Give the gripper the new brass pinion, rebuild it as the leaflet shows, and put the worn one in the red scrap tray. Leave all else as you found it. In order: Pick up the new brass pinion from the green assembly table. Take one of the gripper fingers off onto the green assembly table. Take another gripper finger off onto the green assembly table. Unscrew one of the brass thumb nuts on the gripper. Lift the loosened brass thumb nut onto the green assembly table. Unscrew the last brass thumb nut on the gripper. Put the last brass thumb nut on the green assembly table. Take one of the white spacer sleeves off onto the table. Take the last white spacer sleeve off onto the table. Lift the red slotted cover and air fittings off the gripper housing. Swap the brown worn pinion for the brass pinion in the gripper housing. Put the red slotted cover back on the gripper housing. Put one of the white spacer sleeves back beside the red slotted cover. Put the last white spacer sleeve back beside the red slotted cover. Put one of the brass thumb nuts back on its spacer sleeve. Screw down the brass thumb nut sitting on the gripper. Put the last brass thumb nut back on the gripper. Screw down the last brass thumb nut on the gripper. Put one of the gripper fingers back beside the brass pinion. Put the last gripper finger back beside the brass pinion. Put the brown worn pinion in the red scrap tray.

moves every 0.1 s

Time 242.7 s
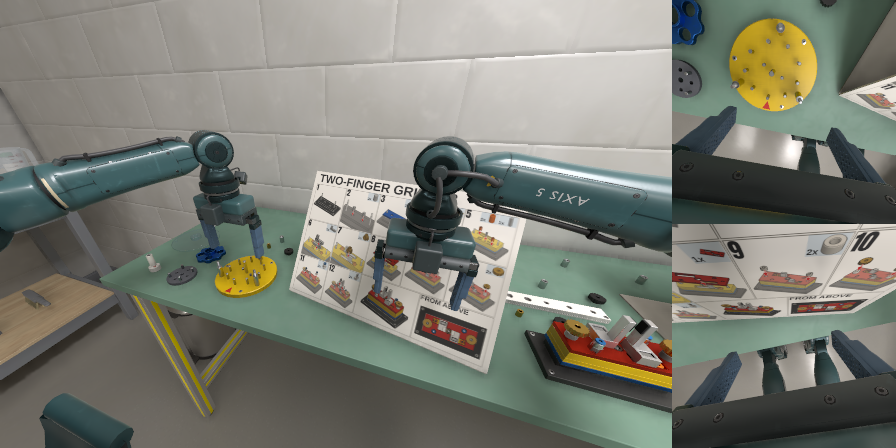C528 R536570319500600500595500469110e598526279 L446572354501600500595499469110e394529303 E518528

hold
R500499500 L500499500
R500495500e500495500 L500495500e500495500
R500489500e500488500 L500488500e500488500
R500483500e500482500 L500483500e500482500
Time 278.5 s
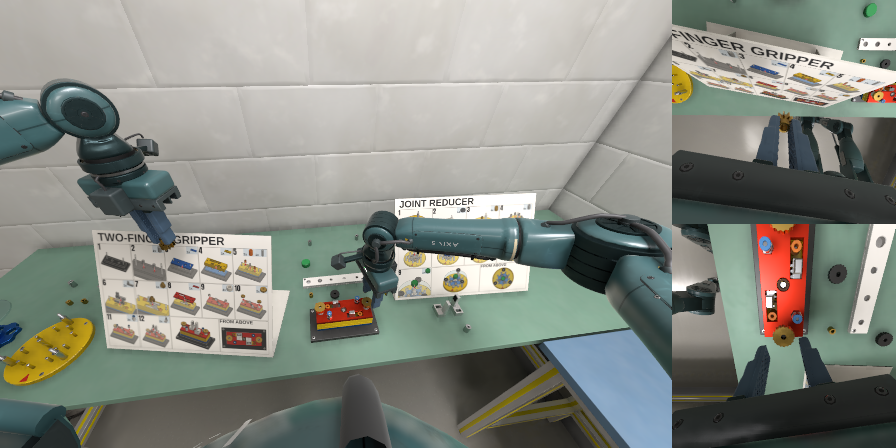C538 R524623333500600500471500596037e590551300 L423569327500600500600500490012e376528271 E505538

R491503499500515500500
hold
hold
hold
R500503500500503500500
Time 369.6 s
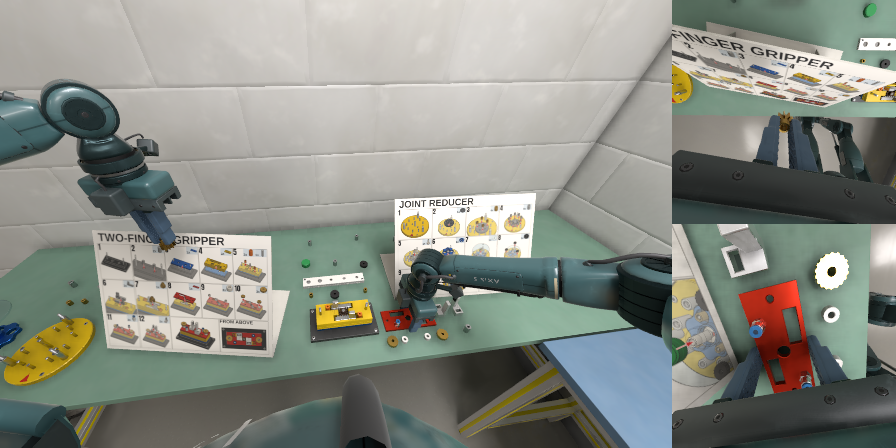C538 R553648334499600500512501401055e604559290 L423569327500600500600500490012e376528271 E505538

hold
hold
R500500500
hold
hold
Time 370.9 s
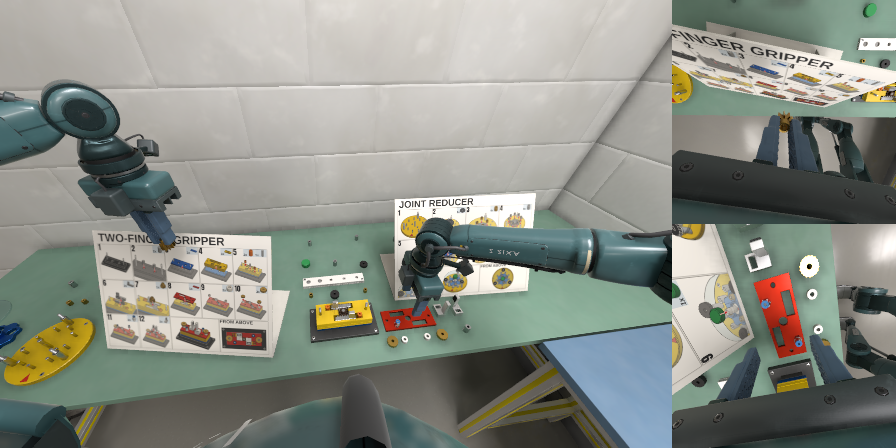C538 R551627334499600500509500400061e607547291 L423569327500600500600500490012e376528271 E505538

R452489498500513500465
R449496498500514500500
R448500497500514500500e460501521
R448500497500514500500
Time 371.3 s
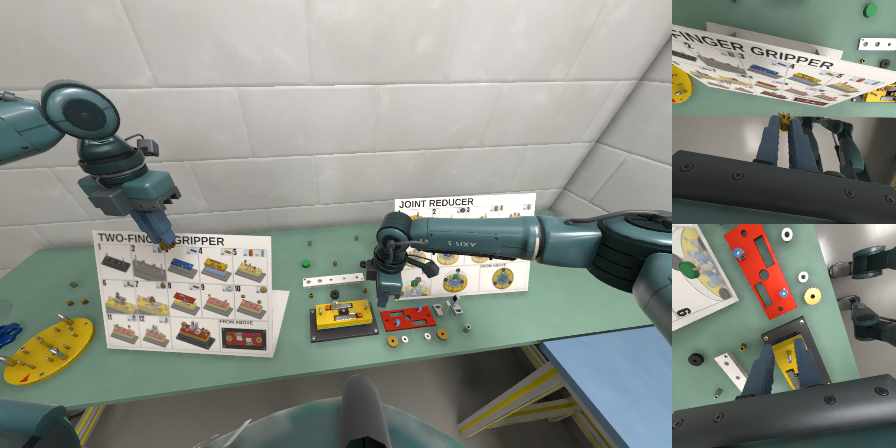C538 R528622332500600500488500401022e593547299 L423569327500600500600500490012e376528271 E505538

R452500498500513500500
R457501498500512500500
R468503498500509500500
R479504499500506500500
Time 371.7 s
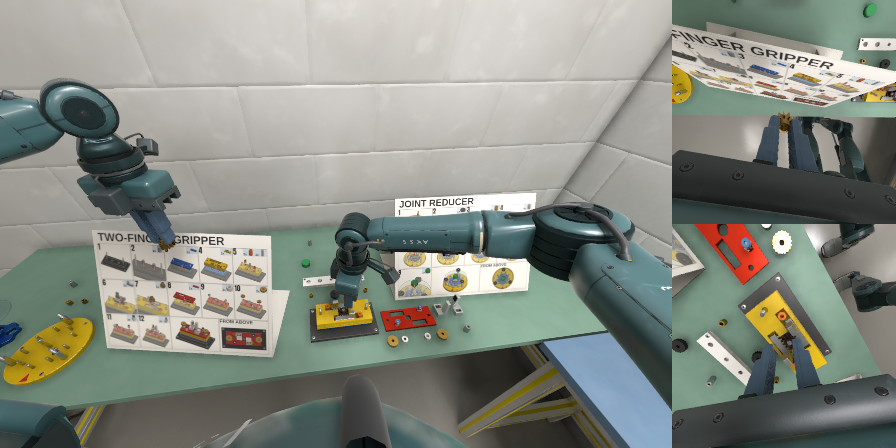C538 R511623332500600500471500404022e578549304 L423569327500600500600500490012e376528271 E505538

R490504499
hold
R500500500
hold
hold
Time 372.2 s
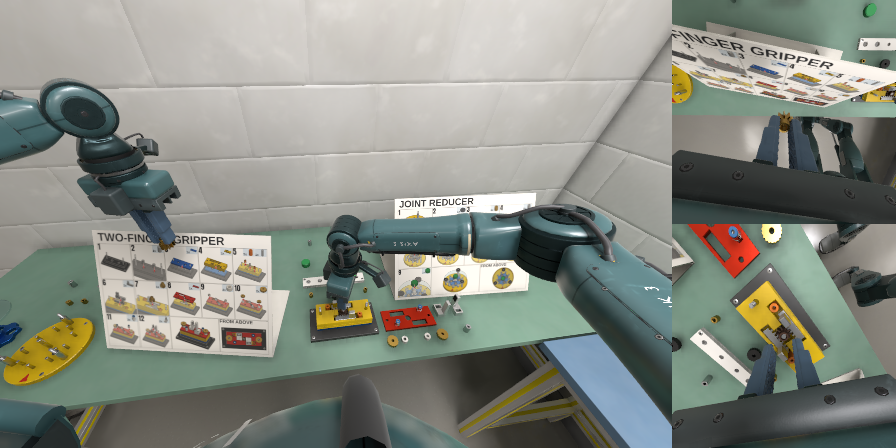C538 R508623331500600500469500405022e575550305 L423569327500600500600500490012e376528271 E505538

hold
R500508500
R500515500
R500518500
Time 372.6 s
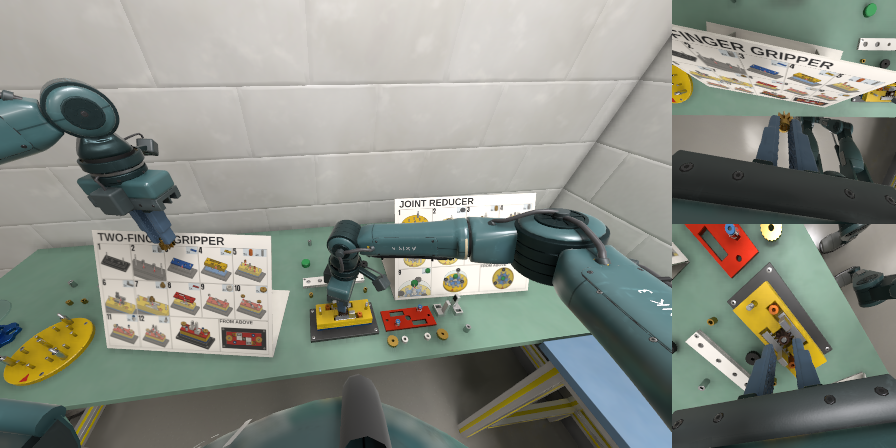C538 R508627331500600500469500405022e575551305 L423569327500600500600500490012e376528271 E505538

R500516500
R500515500
R500513500501500500500
R500509500
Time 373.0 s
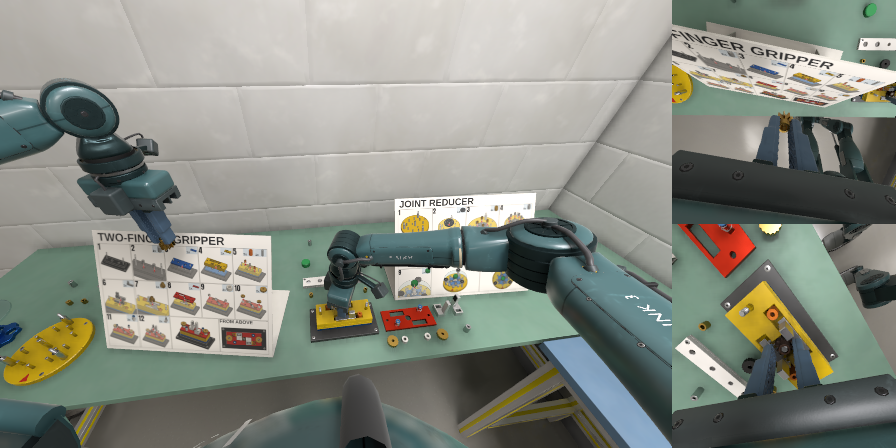C538 R508633331500600500469500405022e574555304 L423569327500600500600500490012e376528271 E505538

hold
R500500500
R500499500500500500478
hold
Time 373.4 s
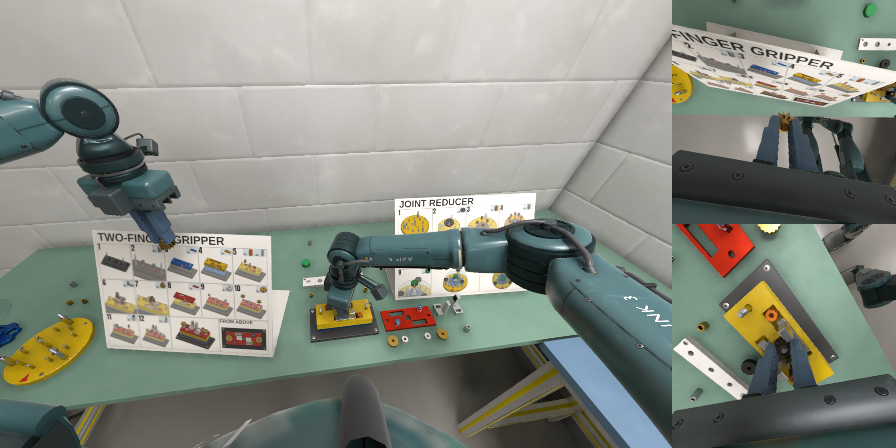C538 R508634331500600501469501405014e574555304 L423569327500600500600500490012e376528271 E505538

R500500500
hold
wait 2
R500492500
R500484500
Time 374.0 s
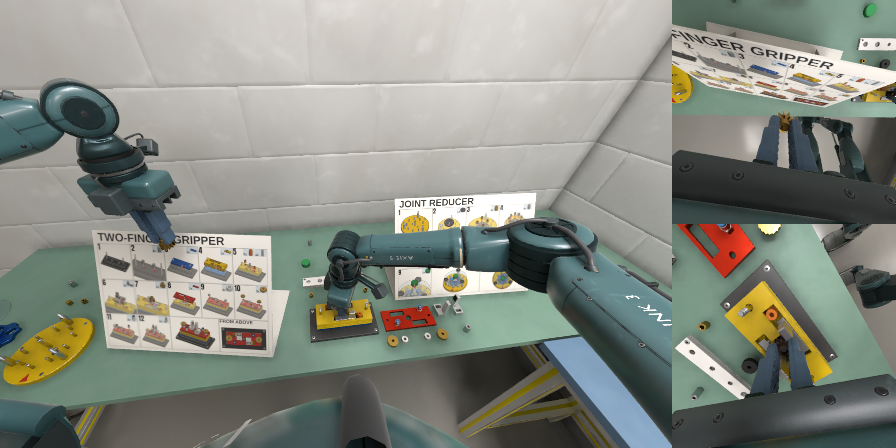C538 R508632331500600501469501405013e574555304 L423569327500600500600500490012e376528271 E505538

R500478501
R500478500
R500479500
R500483500
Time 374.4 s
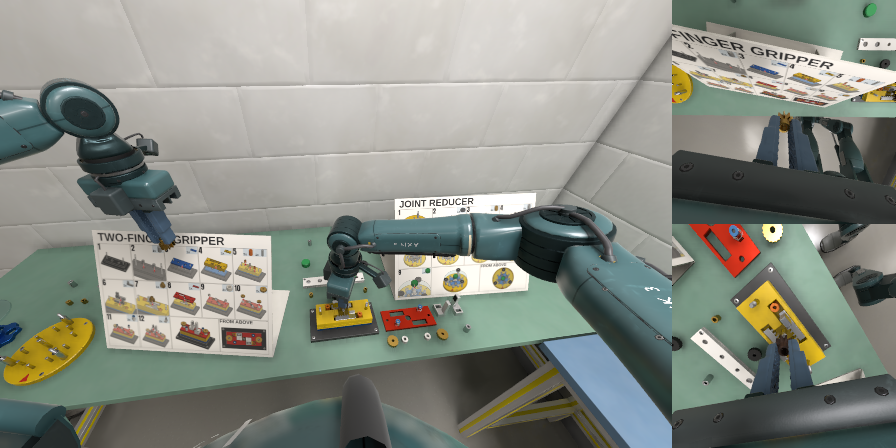C538 R508623331500600501469501405013e575550305 L423569327500600500600500490012e376528271 E505538

R500490500
hold
hold
R501491500500499500500
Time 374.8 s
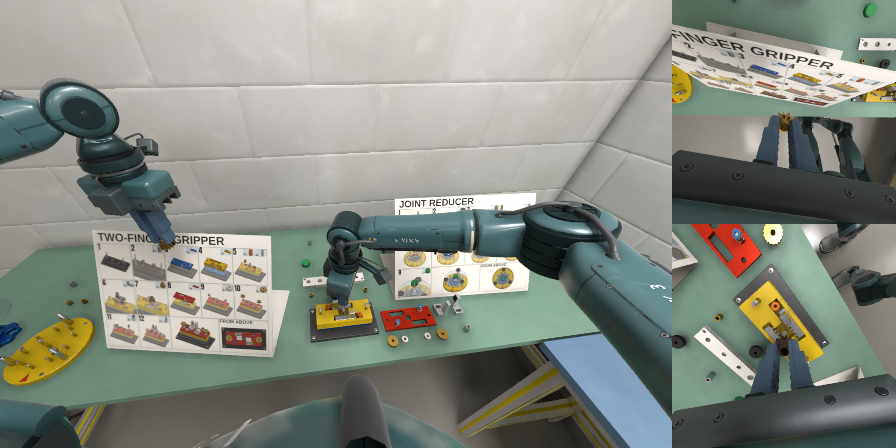C538 R508621331500600500469501405013e576549305 L423569327500600500600500490012e376528271 E505538

R505481499500497500500
R518474496500490500500
R532474492499482500500
R542474491499477500500
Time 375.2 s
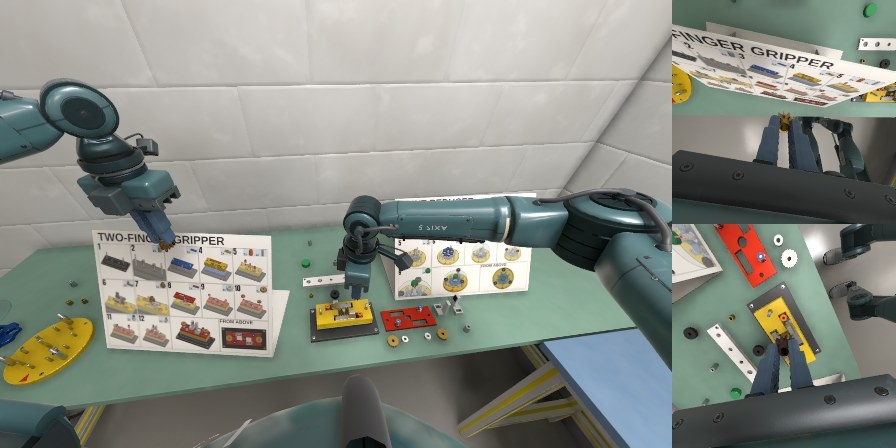C538 R517611329500600501487501401013e584543303 L423569327500600500600500490012e376528271 E505538

R546475490499474500500
R547476490500473500500
R547476490500473499500
R547476490499473499500
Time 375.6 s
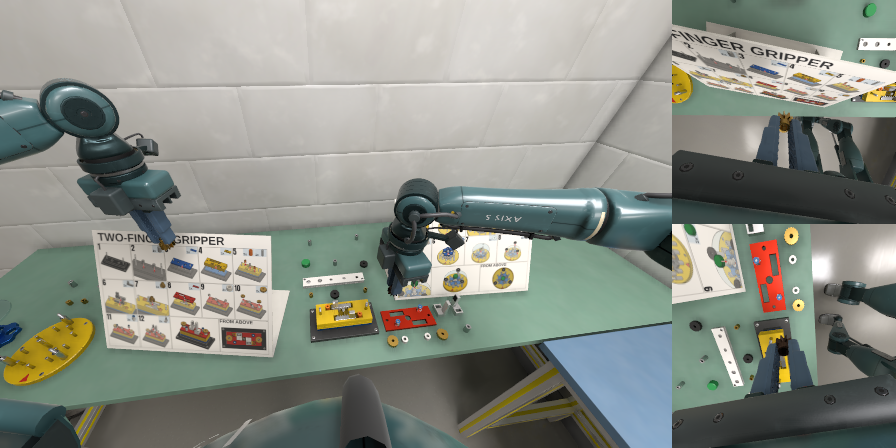C538 R537600325500600501526501403013e602537294 L423569327500600500600500490012e376528271 E505538

R547476490499473500500e538487470
R547477490499473500500e537488467
R547477490500473499500
R546476490500473499500
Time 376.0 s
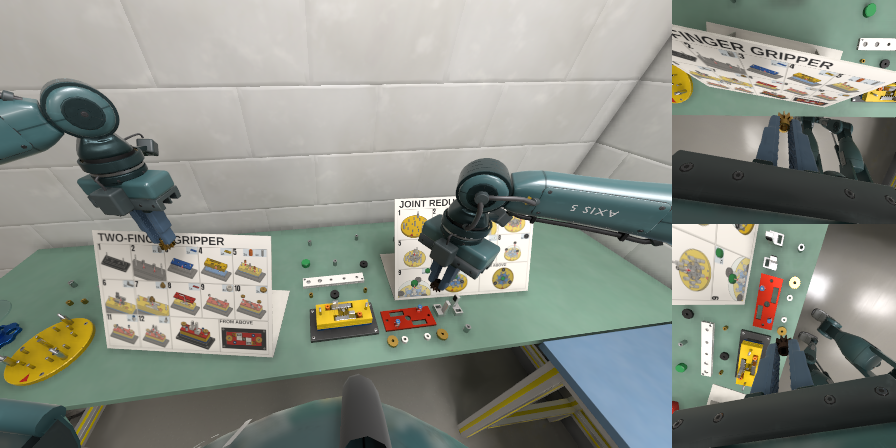C538 R556590320500600501561501420013e617533281 L423569327500600500600500490012e376528271 E505538

R547476490499473500500
R548476490499473500500
R547476490500473499500
R547476490500473499500
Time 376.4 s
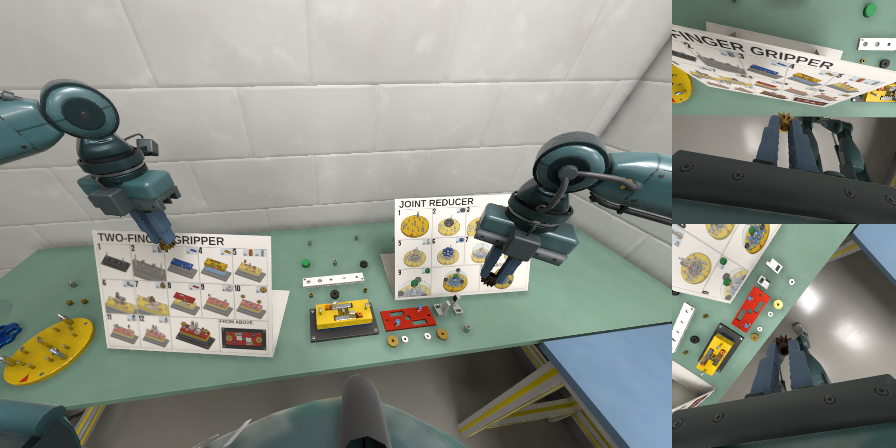C538 R574581316500600501584501446013e628532265 L423569327500600500600500490012e376528271 E505538

R546477490499473499500
R544478491499475500500
R539481492500477500500
R531485494500482500500
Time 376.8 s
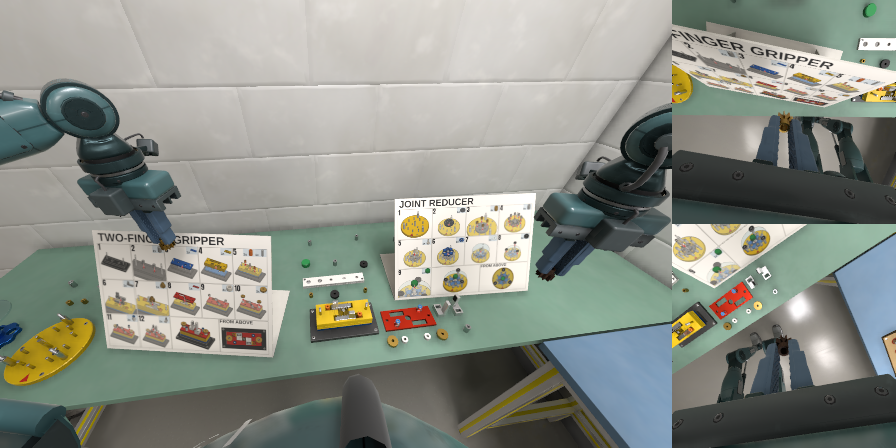C538 R594572312499600500598501483013e634533252 L423569327500600500600500490012e376528271 E505538

R521489495499487499500
R511494498
R504498500500498499500
hold
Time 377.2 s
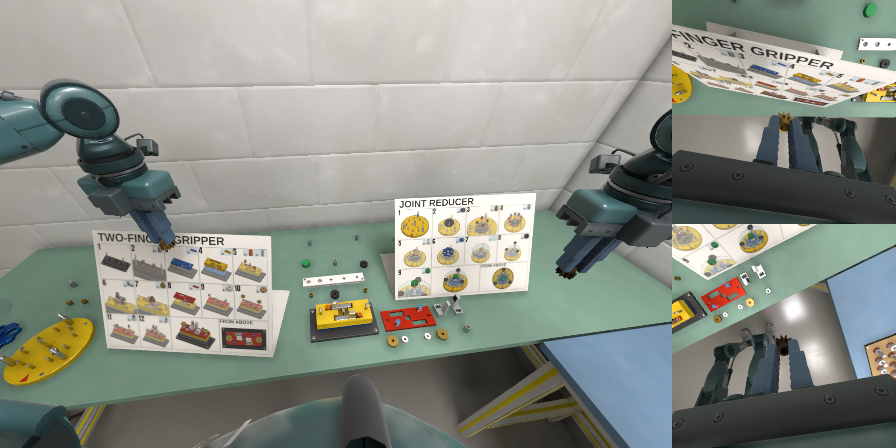C538 R598569311500600500600500491013e635533249 L423569327500600500600500491012e376528271 E505538

hold
hold
B500498501
B501494502
B501489504
